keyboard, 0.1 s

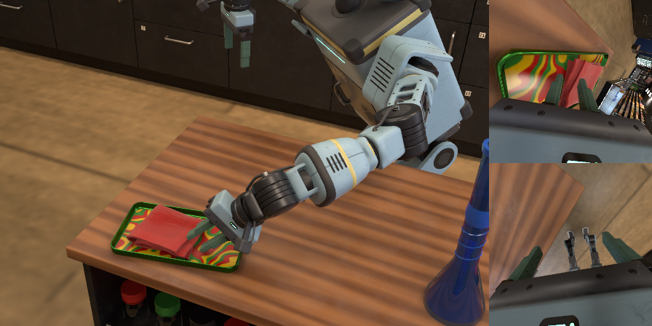R -13 686 1473, 0 100 0, -35 0 94, 110. L -83 856 947, -71 69 15, -67 -72 16, 28. Camera 891, 1 57 82, 100 -1 0

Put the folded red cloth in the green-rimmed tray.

L> a6 r3 s4 q2 x3
